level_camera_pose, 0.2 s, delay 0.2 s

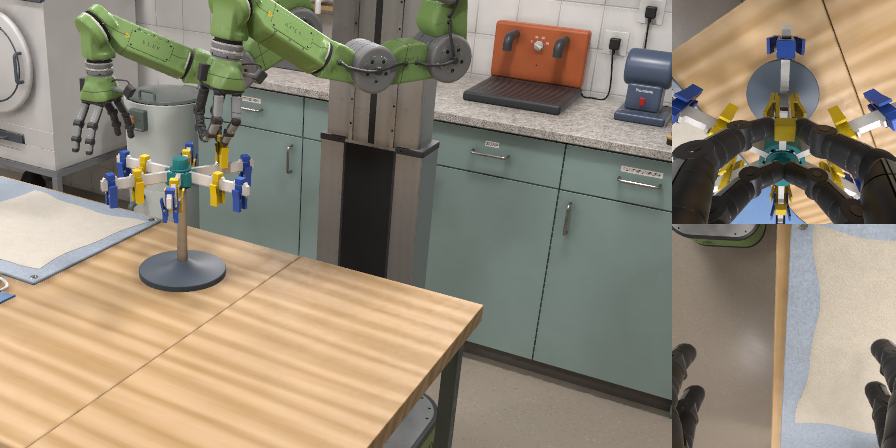R -496 577 1841, 0 100 0, -40 0 -91, 126, tips 18 -74 147, 18 74 147, -18 74 147, -18 -74 147. L -210 469 1548, -15 98 -10, 53 -1 -85, 10, tips 18 13 146, 18 -13 146, -18 -6 144, -18 6 144. Base. Camera 741, 2 38 92, 100 -5 0
R376644710500600500460500409126t500500500i500500500m500500500r500500500 L448617637485598490553499415010t500500500i500500500m500500500r500500500 B500500500

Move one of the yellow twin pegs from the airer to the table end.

L447611637486599490553499415000t500489495i500516493m500509496r500491496
